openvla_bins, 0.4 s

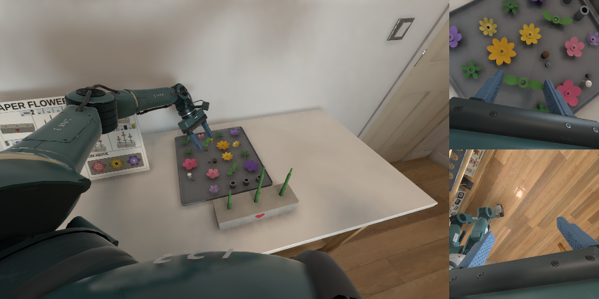R 575 246 45, 0 72 70, 90 30 -31, 110. L -81 -35 722, 43 79 43, -50 61 -62, 69. Base. Head 26 44. Camera 1357, 0 -72 -70

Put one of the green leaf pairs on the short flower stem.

128 128 128 128 128 128 255 136 127 96 128 139 138 153 128 128 128 128 128
